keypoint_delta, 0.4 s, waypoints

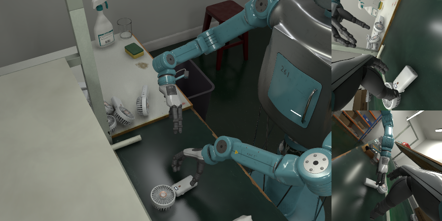R 0 902 874, -4 94 -34, 22 -32 -92, 96, tips 15 -12 123, 21 106 124, 4 106 125. L 32 995 713, -38 88 -30, 64 1 -77, 62, tips 15 -8 124, 21 -85 125, 4 -85 125. Camera 1073, -2 69 72, 100 3 0

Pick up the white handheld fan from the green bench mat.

R499502496498501498504500500 L503516504495497494496499507t499500500i500499500m500500500
